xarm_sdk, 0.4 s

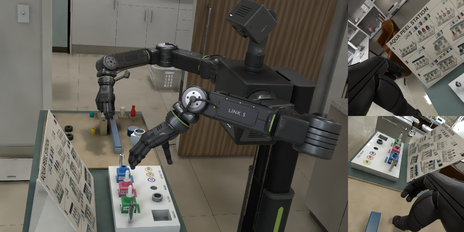R 490 -241 163, -22 7 -97, 34 94 -1, 35, tips 13 16 104, 20 63 105, 5 64 105, -8 34 55, -18 32 50. L 453 343 290, 0 0 -100, -100 0 0, 81, tips 13 10 103, 18 -89 104, 3 -90 105, -11 -90 102, -24 -88 86. Base. Camera 678 1288 836, -25 -88 -39, -97 23 11
right.set_servo_cartesian([489.8, -241.2, 162.5, -179.5, -13.4, 159.9])
right.set_gripper_position(366)
right.move_thumb(12.6, 16.2, 104.4)
right.move_index(19.7, 63.4, 105.2)
right.move_middle(5.1, 63.8, 105.1)
right.move_ring(-8.0, 34.1, 55.4)
right.move_little(-17.8, 32.4, 50.1)
left.set_servo_cartesian([453.2, 343.1, 289.5, 179.9, -0.1, -90.0])
left.set_gripper_position(850)
left.move_thumb(12.6, 10.3, 103.3)
left.move_index(17.7, -89.0, 104.3)
left.move_middle(3.3, -89.5, 105.3)
left.move_ring(-10.6, -90.1, 102.1)
left.move_little(-23.7, -87.9, 85.7)
base.move(0.0, 0.0, 0.0)

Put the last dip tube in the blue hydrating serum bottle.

right.set_servo_cartesian([494.3, -351.7, 158.3, -179.8, -5.9, 153.6])
right.set_gripper_position(374)
right.move_thumb(12.7, 15.8, 104.5)
right.move_index(19.6, 63.8, 105.2)
right.move_middle(4.9, 64.0, 105.1)
right.move_ring(-8.1, 34.4, 55.5)
right.move_little(-17.7, 32.3, 50.1)
left.set_servo_cartesian([453.2, 343.2, 289.7, 179.9, -0.1, -90.0])
base.move(0.0, -0.1, 0.0)
